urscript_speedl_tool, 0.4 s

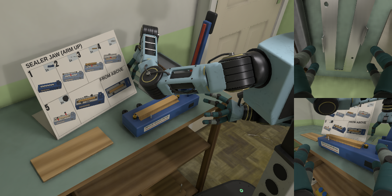R 259 665 803, -98 2 18, 18 -1 98, 112, tips 19 -66 131, 19 66 131, -19 66 131, -19 -66 131. L -14 703 1113, -19 97 18, -69 0 -72, 96, tips 19 56 131, 19 -56 132, -19 -55 131, -19 55 132. Base. Camera 757, 2 62 79, 100 -4 0

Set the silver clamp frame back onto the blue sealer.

speedl(in_tool([0.000, 0.000, 0.000, 0.00, 0.00, 0.00]), a=5) # right
rq_move(0) # right
set_thumb([0.000, 0.000, 0.000]) # right
set_index([0.000, 0.000, 0.000]) # right
set_middle([0.000, 0.000, 0.000]) # right
set_ring([0.000, 0.000, 0.000]) # right
speedl(in_tool([0.004, 0.005, 0.023, 0.00, 0.00, 0.00]), a=5) # left
rq_move(35) # left
set_thumb([0.000, 0.000, 0.000]) # left
set_index([0.000, 0.000, 0.000]) # left
set_middle([0.000, 0.000, 0.000]) # left
set_ring([0.000, 0.000, 0.000]) # left
set_base([0.000, 0.000, 0.000])
